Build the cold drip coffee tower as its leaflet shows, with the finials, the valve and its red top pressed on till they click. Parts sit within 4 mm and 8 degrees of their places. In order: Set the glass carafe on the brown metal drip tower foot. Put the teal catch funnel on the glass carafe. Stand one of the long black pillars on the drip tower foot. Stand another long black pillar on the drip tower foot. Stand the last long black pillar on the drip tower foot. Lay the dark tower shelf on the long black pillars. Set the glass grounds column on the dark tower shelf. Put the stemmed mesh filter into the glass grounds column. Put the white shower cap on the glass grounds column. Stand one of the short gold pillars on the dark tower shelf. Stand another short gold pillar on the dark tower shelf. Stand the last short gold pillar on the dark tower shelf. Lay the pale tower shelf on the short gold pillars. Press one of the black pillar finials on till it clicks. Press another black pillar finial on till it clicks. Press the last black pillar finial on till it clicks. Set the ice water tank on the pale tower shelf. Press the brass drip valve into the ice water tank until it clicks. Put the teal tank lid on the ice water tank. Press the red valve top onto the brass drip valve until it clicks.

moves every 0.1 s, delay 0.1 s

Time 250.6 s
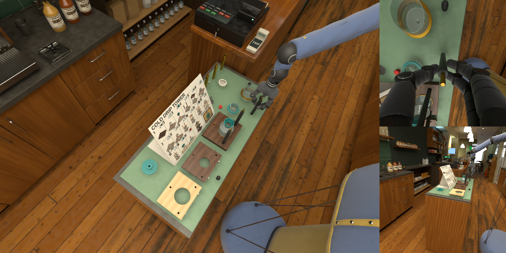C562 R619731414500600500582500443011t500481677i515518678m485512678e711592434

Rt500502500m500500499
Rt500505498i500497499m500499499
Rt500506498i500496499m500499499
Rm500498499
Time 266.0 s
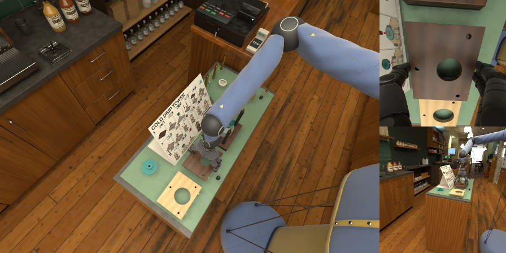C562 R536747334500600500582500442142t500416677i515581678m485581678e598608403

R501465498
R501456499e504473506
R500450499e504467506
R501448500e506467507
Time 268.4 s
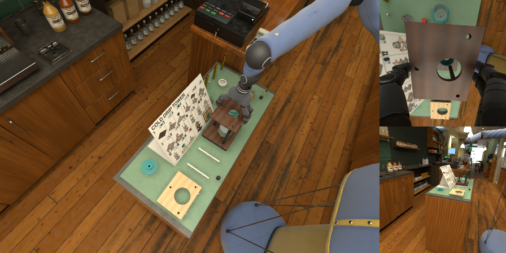C562 R569705382500600501581500442142t500416677i515581678m485581678e654578431

R500506499501499500500
R500504498
hold
hold
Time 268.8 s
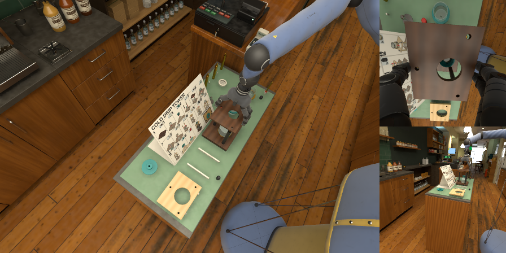C562 R569707382500600502582501443142t500416677i515581678m485581678e653579431

hold
hold
R500501499
R500503499
R500504498
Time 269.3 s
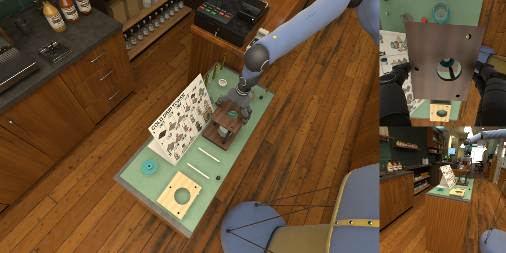C562 R569708382500600502582501443142t500416677i515581678m485581678e653579431

R500503498
R500501499
hold
R501498498
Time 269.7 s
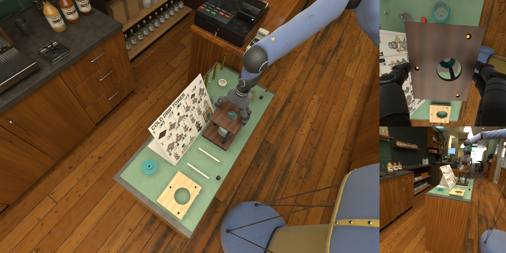C562 R569710383500600502582501443142t500416677i515581678m485581678e652581431

hold
R500499498
R500502499
R500505498t500522504m500480504
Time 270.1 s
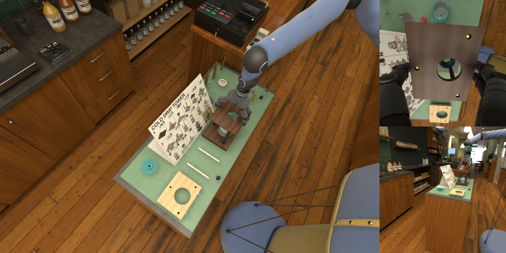C562 R569710382500600502582501443142t500416677i515581678m485581678e653581431

R501506498
R501507498
R501507499
R500505499
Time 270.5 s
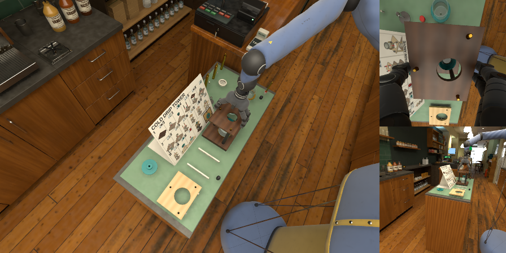C562 R569714382500600502582501443142t500416677i515581678m485581679e652583431

R500502498500500500500
hold
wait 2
Rt500511503i500491502m500490502
Rt500501500i500500501m500500501
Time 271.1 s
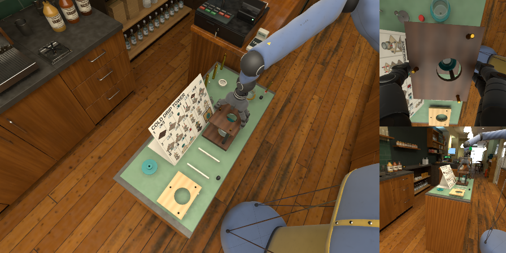C562 R569715382501600501582500443143t500415677i515581678m485581678e651584431

Rt500499500i500502500m500502500
Rt500498500i500503500m500503500
R500498498t500496500i500503500m500503500
Rt500496501i500507500m500506500
R501498499t500495500m500506500
hold
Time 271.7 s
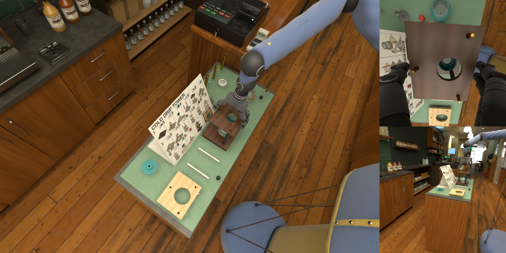C562 R569715382500600502582501443152t500410677i515589678m485588678e651584431

R500496499
R500489498e500492499
R501479499t500502500i500499500m500499500
R503469504
